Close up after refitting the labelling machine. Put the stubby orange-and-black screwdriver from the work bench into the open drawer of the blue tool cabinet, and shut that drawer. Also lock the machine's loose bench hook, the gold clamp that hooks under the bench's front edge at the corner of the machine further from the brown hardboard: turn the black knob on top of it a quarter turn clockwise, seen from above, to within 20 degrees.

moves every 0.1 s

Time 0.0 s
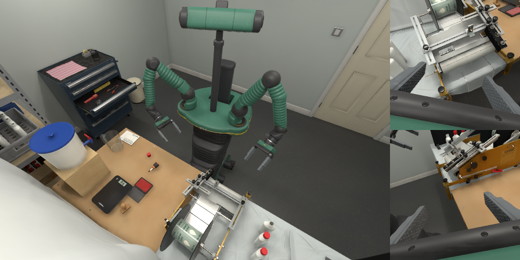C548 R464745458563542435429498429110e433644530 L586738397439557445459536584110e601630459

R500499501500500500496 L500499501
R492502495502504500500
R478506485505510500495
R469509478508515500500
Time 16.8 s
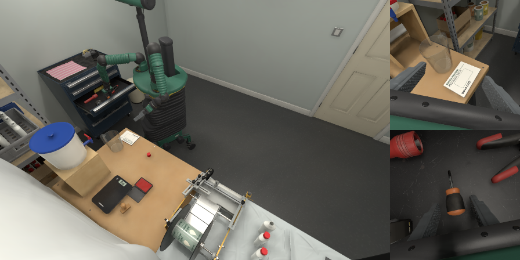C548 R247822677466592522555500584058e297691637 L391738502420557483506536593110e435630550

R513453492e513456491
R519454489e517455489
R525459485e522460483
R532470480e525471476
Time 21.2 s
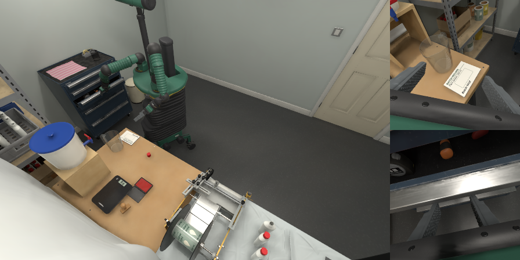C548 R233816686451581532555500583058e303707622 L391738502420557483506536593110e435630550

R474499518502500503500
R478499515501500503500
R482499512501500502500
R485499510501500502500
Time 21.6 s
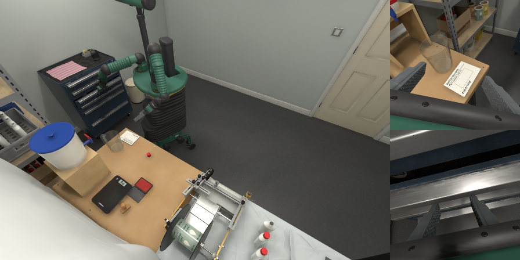C548 R223817692448578534555500583058e299709630 L391738502420557483506536593110e435630550

R488499508
R490499507
R493499506
R495498505
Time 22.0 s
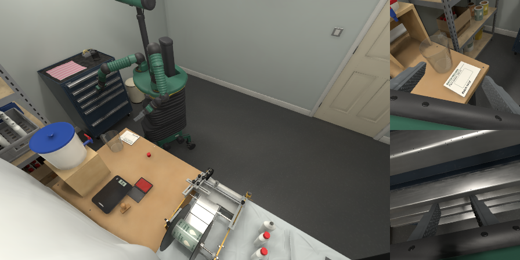C548 R219817695448578535555500583058e297710634 L391738502420557483506536593110e435630550

R497498503
hold
hold
hold
hold
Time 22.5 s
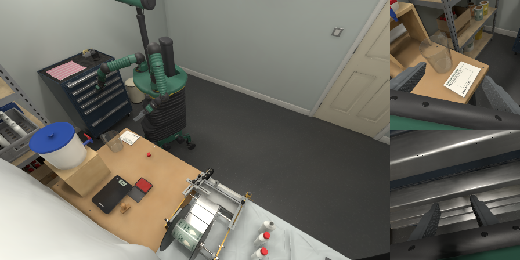C548 R218816696447578535555500583058e297710635 L391738502420557483506536593110e435630550

R501499500
R502499499
hold
hold
hold
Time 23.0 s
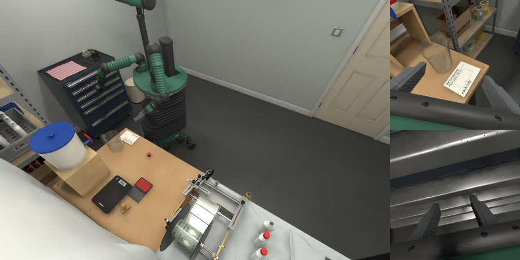C548 R218817695447578535555500583058e297710635 L391738502420557483506536593110e435630550

R514491492e509499479
R528482483500499500500
R534470479501498499500
R534462480501496498500
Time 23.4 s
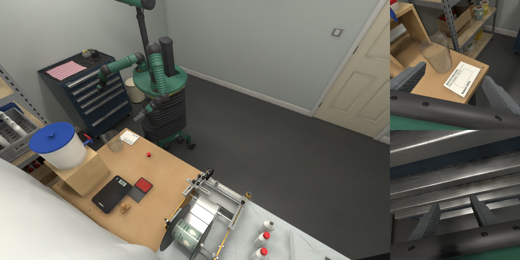C548 R227810690447578534554500584058e303707622 L391738502420557483506536593110e435630550

R529456484502491496500
R523452488503487495500e517463479
R517449492503485494500e513459489
R514447495503485494500e511455496
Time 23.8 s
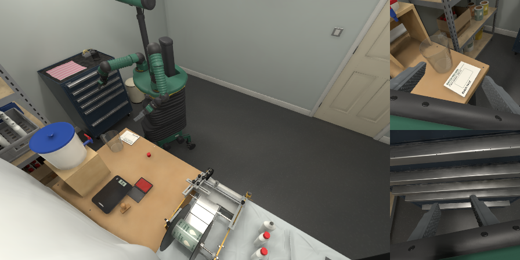C548 R237791684446580528539494592058e310692613 L391738502420557483506536593110e435630549

R513447496503485493500e512452500
R514448496503484493500
R514450496504483493500
R514451496504483493500
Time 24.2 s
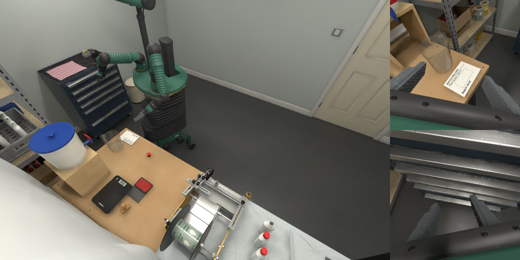C548 R242769681448583520516487598058e316673613 L391738502420557483506536593110e435630549

R514452495504483493500e519461506
R515453495503483493500e520466505
R515457495503482493500e519471506
R515461496504482493500e518475506
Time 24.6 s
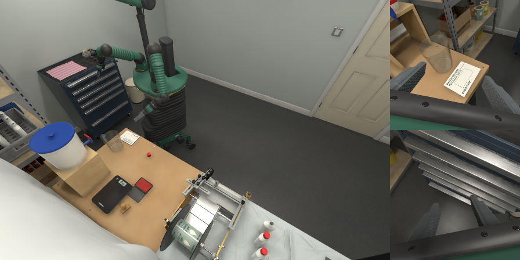C548 R248751678452587512490481598058e325658615 L391738502420557483506536593110e435630549

R515464497504483493500e516479505
R514467496504483493500e515482505
R514469496504483493500e513485506
R513472497503484493500e511487505
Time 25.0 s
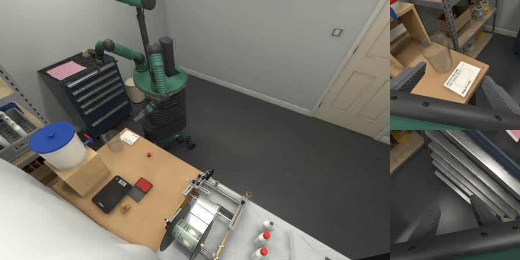C548 R254737676458590506465478591058e332650617 L391738502420557483506536593110e435630549

R508482499502490495500
R503492501
hold
R500499501
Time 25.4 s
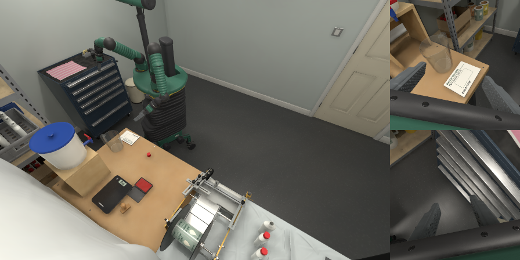C548 R256733676461592504456478587058e333648618 L391738502420557483506536593110e435630549

hold
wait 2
R500499502
hold
hold
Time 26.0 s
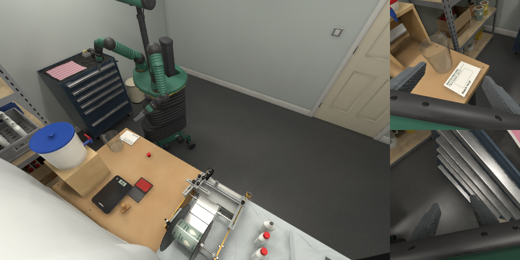C548 R256733676462592504456478587058e333648618 L391738502420557483506536593110e435630549

hold
B500501501
B501504504
B502508507
B503513511
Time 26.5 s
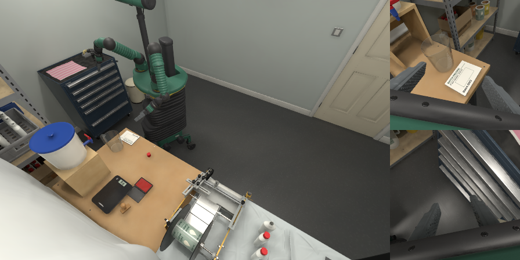C548 R256733673462592504455478587058e334648616 L393737501420557482505536593110e437630548

B503518516
B504523520
B505526524
B505530527
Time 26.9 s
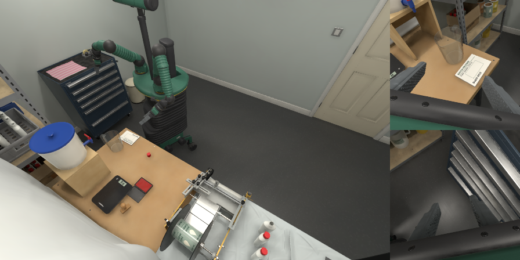C548 R257733655461592501450478584058e339648602 L405737491421557477500536593110e446630541

B506534531
B507539535
B507543538
B507546541
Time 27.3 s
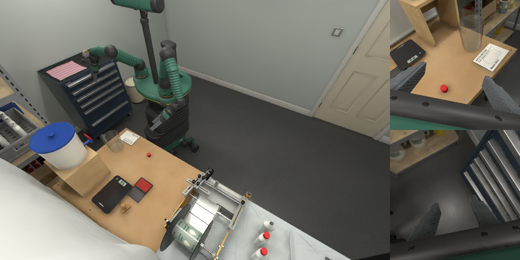C548 R263733624462592497442478578058e349648579 L426737476424557469490536593110e462630530

B508549545
B509553548
B509556550
B509559552
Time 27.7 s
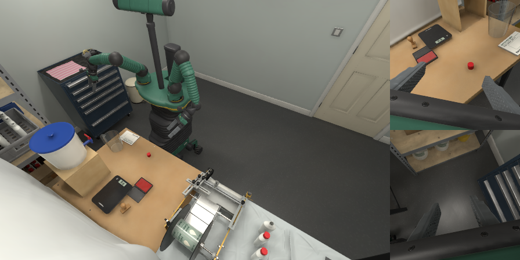C548 R276733581462592492431478569058e368648550 L459737459429557459477536590110e486630517

B509561555
B510564558
B510566559
B510568561
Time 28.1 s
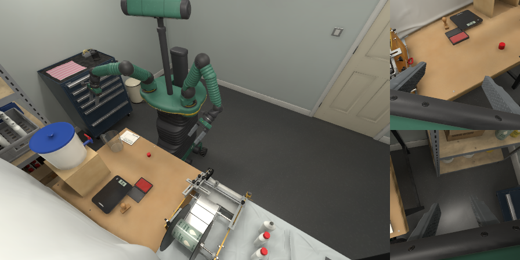C548 R299733533464592486420478556058e395648519 L501737445438557447461536585110e518630507

B510569562
B510571563
B510572565
B511573566
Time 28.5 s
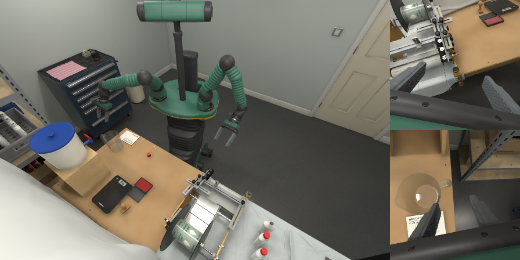C548 R335733486468592479411478539058e432648491 L550737439449557436446536576110e554630503

B511573566
B510573566
B510573565
B511573565
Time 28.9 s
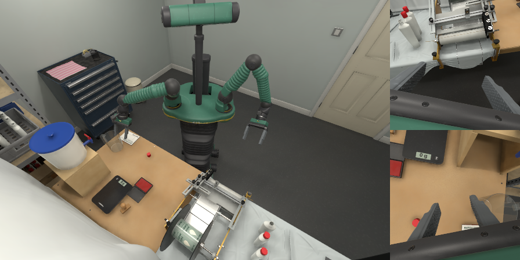C548 R381733445473592473405478520058e475648469 L601738442463557427431536563110e592630506

B511573565
B510572564
B510570563
B510569562
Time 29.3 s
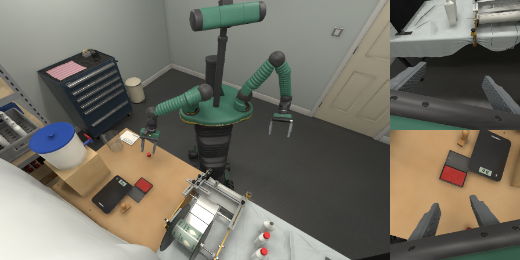C548 R434733415478592468403478501058e520648457 L650738455478557421420536548110e628630516

B510567561
B510565559
B509563556
B509561554
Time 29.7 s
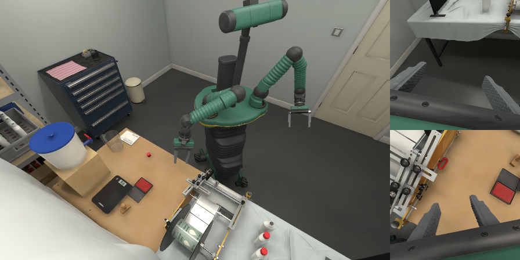C548 R486733397484592465404477484058e563648454 L691738476493557418413536533110e659630532

B509558552
B509554550
B508551547
B508548543
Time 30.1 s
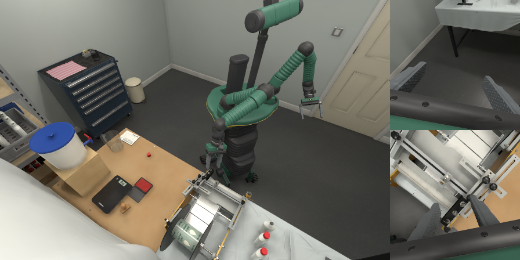C548 R532732389490592463408477469058e600648457 L723738499505557418409536519110e682630549

B507545540
B507541537
B507537534
B506533530
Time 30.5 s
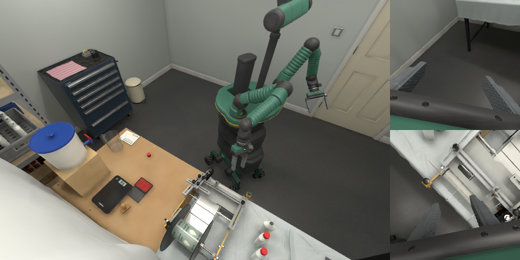C548 R567732388494592462412477459058e626648463 L744738519515557419407536509110e697630564

B505530526
B504525522
B504520519
B503516515
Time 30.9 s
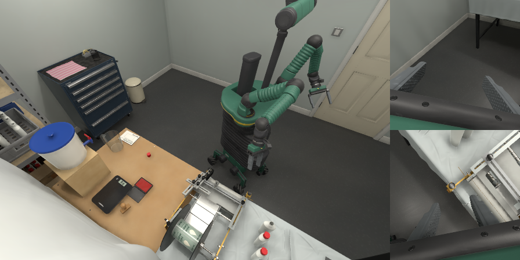C548 R589732390497592461415477452058e642648469 L756738533520557421407536502110e706630574

B502512510
B501507506
hold
hold
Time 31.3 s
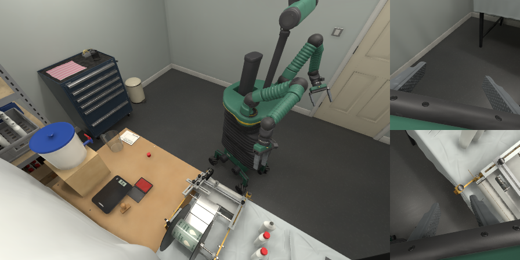C548 R595732391498592461416477451058e647648471 L759738538522557421407536500110e708629578

hold
hold
hold
hold
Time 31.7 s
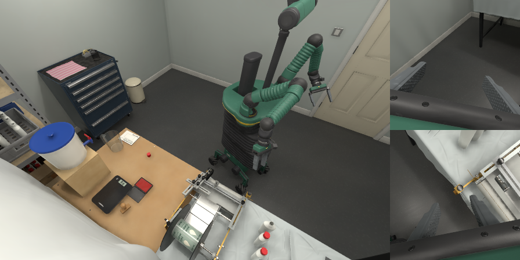C548 R595733390498592461416478451058e647648471 L759738537522557421407536500110e709630578

R497510494504495501500
R493522485507489502500
R491528480509486502500
R491528480509486502500
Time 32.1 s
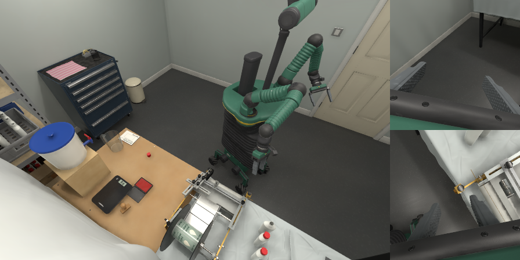C548 R593740385500595469423481439058e643652461 L759738537522557421407536500110e709630578

R491528481509486502500
R491527482509485502500e485528465
R492528484509485502500
R493529485509486502500
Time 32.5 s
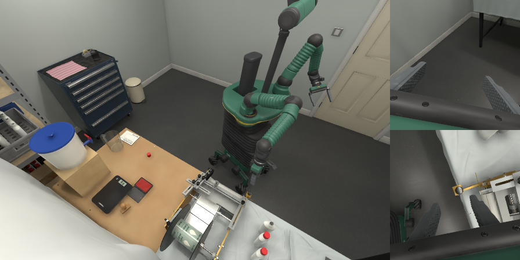C548 R590752378502599483439488422058e636663446 L759738537522557421407536500110e709630578

R494530487509486502500
R494530489508486502500
R495528492507487502500
R497523495506489502500
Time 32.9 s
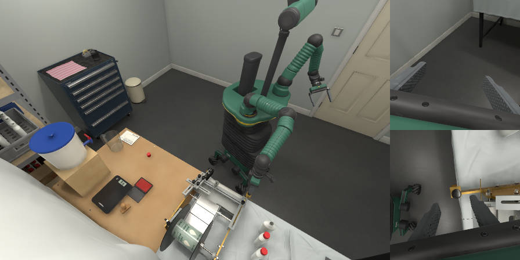C548 R588765373501600497455498411058e629674437 L759738537522557421407536500110e709630578

R498513498
R499504500
hold
R500498501500500500500
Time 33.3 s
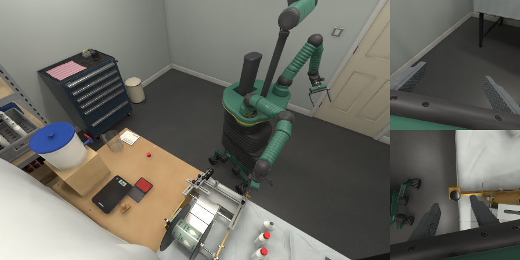C548 R587769372500600500460500408058e628678435 L759738537522557421407536500110e709630578

R500498501
hold
R499505500500500500495
R499516500
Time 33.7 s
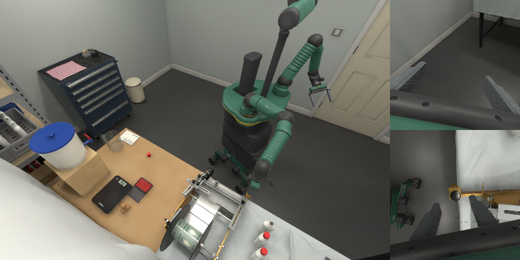C548 R587770372500600500460500408053e627678435 L759738537522557421407536500110e709630578

R500524500499500500496e501515496
R500526500e501516496
R499522500500499500497e499515496
R499517500
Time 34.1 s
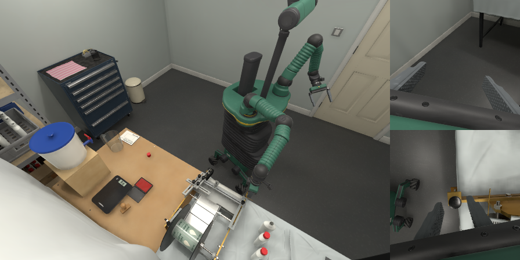C548 R587780371500600500461500408046e627684433 L759738537522557421407536500110e709630578

R500511501
R500504501
hold
hold
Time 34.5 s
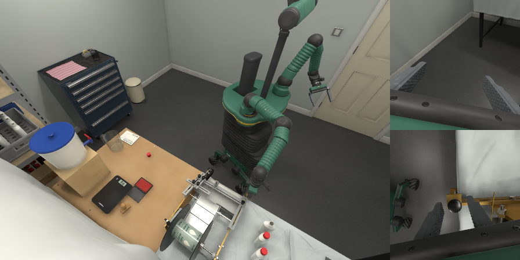C548 R587783371500600500461500408046e627686432 L759738537522557421407536500110e709630578

R500498501499500500460
R500499501500500500460
R500499500500500500460
R499498500500500500472
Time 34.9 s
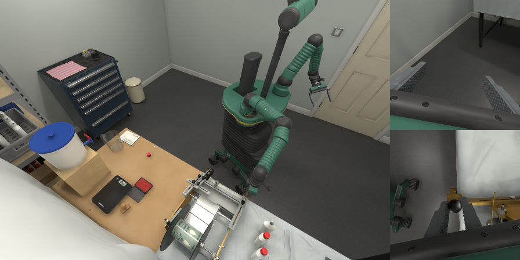C548 R587783371500600500461500408025e627686432 L759738537522557421407536500110e709630578

hold
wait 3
R499498500500514500500
R499498500500529500500
R499498500500541500500
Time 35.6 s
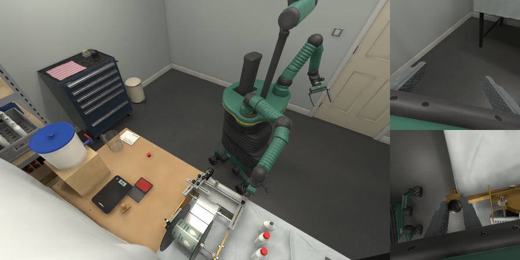C548 R588783371500600500438500422025e627687432 L759738537522557421407536500110e709630578

R499498500499548500500e505506501
R499498500499552500500
R499498500500553500500
R499498500500551500500e503508500
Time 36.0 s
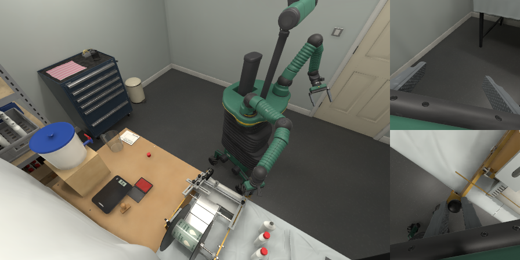C548 R588783371500600500401500484025e628689433 L759738537522557421407536500110e709630578

R499498500500546500500
R499498500500537500500
R499498500500527500500
R499498500500516500500
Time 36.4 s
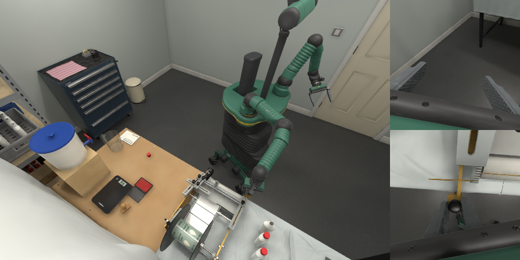C548 R588783371500600500405500531025e629691433 L759738537522557421407536500110e709630578

R499498500500508500500
R499498500500504500500
R499499501500498500500
hold
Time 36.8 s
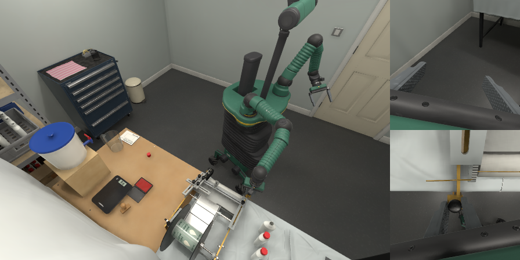C548 R588783371501600500406500534025e629691433 L759738537522557421407536500110e709630578

hold
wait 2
R499499501500499500530
hold
hold
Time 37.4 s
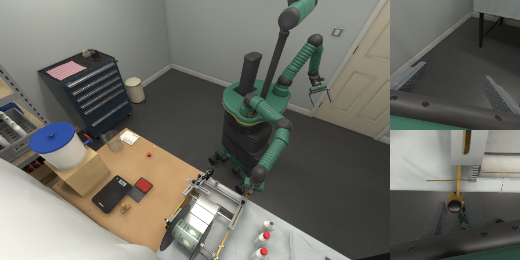C548 R587784371500600500406500533040e629691433 L759738537522557421407536500110e709630578

hold
hold
hold
R500490501
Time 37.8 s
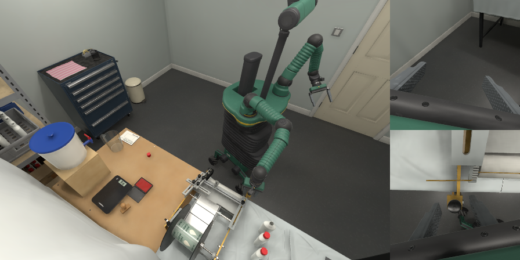C548 R587783372500600500405500533055e629691433 L759738537522557421407536500110e709630578

R500475501
R500463503499500500500
R500457507498500500500
R500457511494500501500e517471516
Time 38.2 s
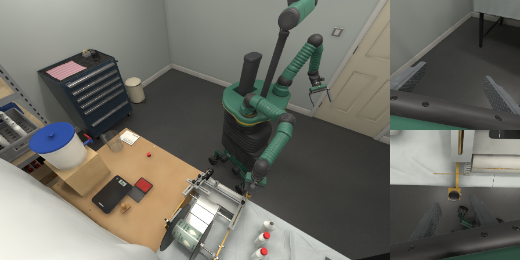C548 R588769373500600498405501533055e631682435 L759738537522557421407536500110e709630578

R501461513489500501500e525470523
R502466515485500501500
R502469517485500502500
R501472518486500502500
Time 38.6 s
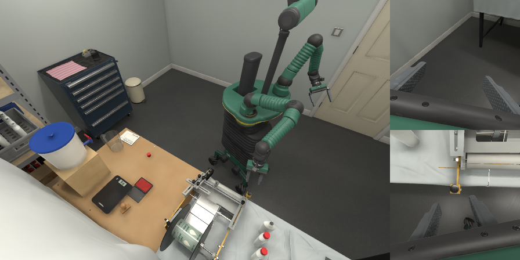C548 R588755379498597477405506532055e641668447 L759738537522557421407536500110e709630578

R500474517487500501500
R500477515489500501500
R500480513490501501500e511483525
R500485510493501501500
